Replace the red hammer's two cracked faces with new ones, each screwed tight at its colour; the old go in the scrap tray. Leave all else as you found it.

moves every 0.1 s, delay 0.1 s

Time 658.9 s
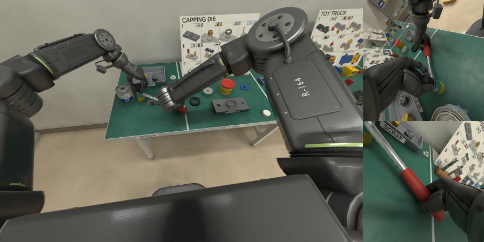C557 R494619345501600499524500597000t513535603i519548604m505544603r491536546l482535543e550531318 L452598362489599505401489507021t517480604i523448605m503443605r492464547l482465543e408545295

L501501498500503500500t498460480i494521490m500522488
L500501499500505500500
L500501499499507501500i496520491m499522489
L500500500499508501500t502461481i500518493
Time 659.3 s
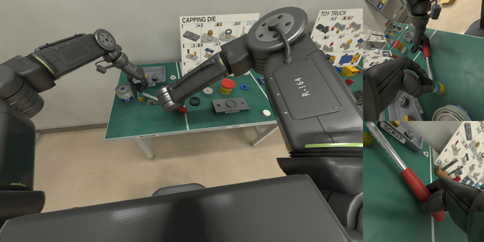C557 R494618345501600499523500597000t513535603i519548604m505544603r491536546l482535543e550531318 L452598361489599505401489510021t512479604i516448605m507443605r492464547l482465543e408545295

L500500500499508501500i501517493m497521490
L500500499499509501500e511498506
L500500499499509501500
L500500499499509501500e513496507
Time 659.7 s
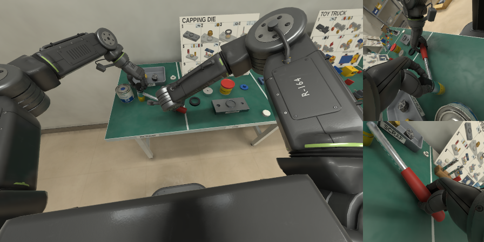C557 R494619345501600499524501597000t513535603i519548604m505544603r491536546l482535543e550532318 L452598362489599505402488518020t513479604i517449604m509443605r492464547l482465543e410545297

L501500499499508500500
L501500499499508500500e513497506
L501501499499509501500e514494506
Re502502499 L501501499500508501500e516491506
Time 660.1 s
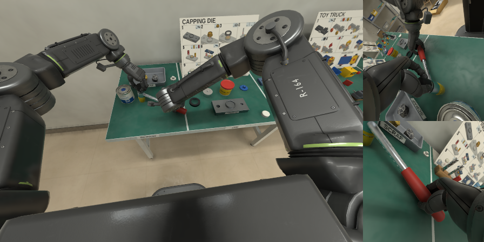C557 R489621345501600499524501597000t513534603i520548604m505544602r491536546l482535543e545533318 L447600361489599505404488527000t513465600i517456602m508449603r492464547l482465543e408546298

Ri499493498m500500499 L501499499500506501500t506480488i500513494m497513494
Li500513495
R501498499500500500500 L500498498500499500500t502509507i503494504m498499504r500503509l500502507
Lt502508506i502496503m498500503
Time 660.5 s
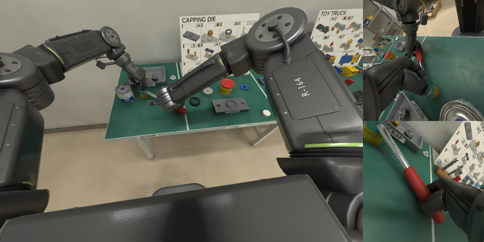C557 R494619345501600499524501597000t513535603i519549604m505544602r491536546l482535543e550532318 L452598361489599505406488533000t511460599i518457603m507454602r492464547l482465543e416541299

Lt501505505i502499502m499502502
Lt500499502i501503501m500504501l500500502
Li500505500m500505500
Rm500500501 L500499498502500500500t502487495i499507497m499507497r500499499
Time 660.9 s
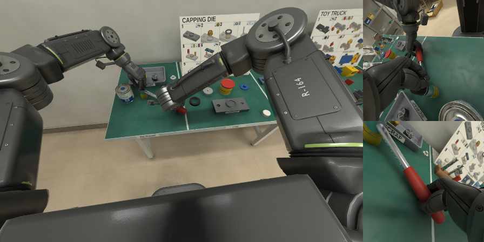C557 R494619345501600499524501597000t513535603i519548604m505544602r491536546l482535543e550532318 L452598361489599505406488531000t512465605i520455606m506455606r492467556l482467550e416541299

R500499499 L498497493507500499500t503479491i497511496m498511494r500500498l500500498
L497495488512499498500i498509496r500500498
Rt498510496m500499499 L498495487516499497500t502491496i499504498m500505497l501500499
L500496489518499497500t501503500i500499499m502500499r500500501l501500501
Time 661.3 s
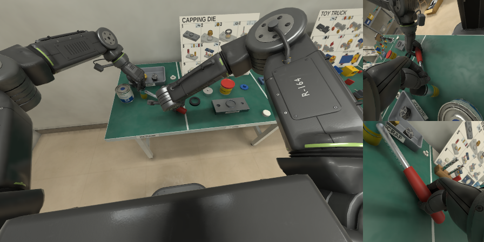C557 R494619345501600499524501597000t513535603i519548604m505544603r491536546l482535543e550532318 L451598360490599512405486530000t512459603i520458605m503459604r492467554l482467548e411540296

L501497491519499496500t500515501i500490500m502490501
L502498493520499496500t500509502i500497500m501495501
L503499494521499496500t500512501i500493500m501491501l500500501e474497478
L503499494522499496500t500505500i499497500m500496500
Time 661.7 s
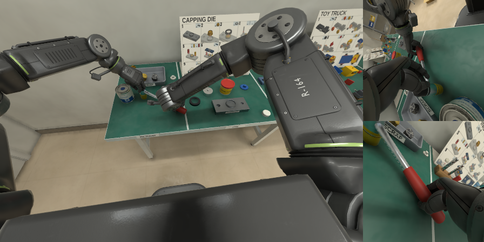C557 R494619345501600499524501597000t513535603i519548604m505544602r491536546l482535543e550532318 L451597358493594533405484525005t513469604i521452605m505452605r492467555l483467549e400538289

L504499494523499496500t500509500i499492500m500491500
L504500494524499496500t500503500i500497500m500497500
L504501495525499495500t500507500i500493500m500493500
L503501496525499495500t500503500i500497500m500497500
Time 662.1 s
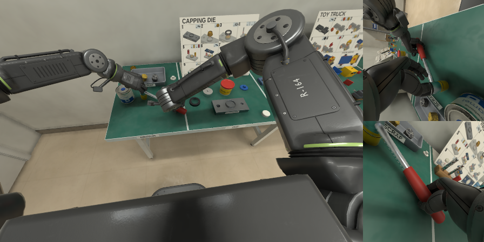C557 R494620345501600499524501597000t513535603i519548604m505544602r491536546l482535543e550532318 L452598358496583555404482520018t513476604i520446605m505445605r492467555l482467550e393538282

L502501496525499495500t500508500i500492500m500492500e486502482
L501502496526499496500t500503500i500497500m500497500
L502502496525499496500t500507500i500493500m500493500e490505487
L504503496525500496500t500511500i500489500m500490500
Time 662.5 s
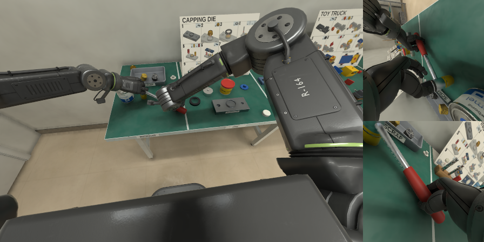C557 R494619345501600499524501597000t513535603i519548604m505544602r491536546l482535543e550532318 L452598358498565576402482513031t513482604i520439605m505439605r492467555l482467550e388538276

L506504495524501495500t500511500m500490500
L505504496523500495500
L502504498523499496500
L499504500522498497500i500499500
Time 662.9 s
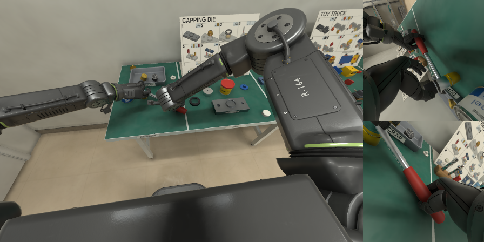C557 R494619345501600499524501597000t513535603i519548604m505544602r491536546l482535543e550532318 L454598357501545590402485509052t513493604i520429605m505428605r492467555l482467550e383548271

L498504501522498497500
L498504501521498497500
L498505501520498497500
L497505501518498498500
